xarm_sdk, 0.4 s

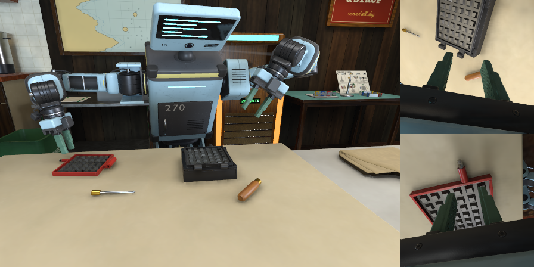R 309 -476 56, 4 17 -98, -97 23 0, 34. L 500 154 213, -4 -52 -85, 12 85 -52, 43. Base. Camera 1166 -177 373, -92 22 -32, 23 97 0
right.set_servo_cartesian([308.6, -475.6, 56.1, -179.9, 10.1, -103.3])
right.set_gripper_position(259)
left.set_servo_cartesian([500.5, 154.0, 212.6, -148.6, 1.7, 172.7])
left.set_gripper_position(336)
base.move(0.0, 0.0, 0.0)

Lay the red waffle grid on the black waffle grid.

right.set_servo_cartesian([304.2, -487.9, 40.8, -179.9, 10.1, -103.4])
left.set_servo_cartesian([500.2, 155.5, 215.1, -148.5, 1.7, 172.7])
base.move(0.0, -0.1, 0.0)
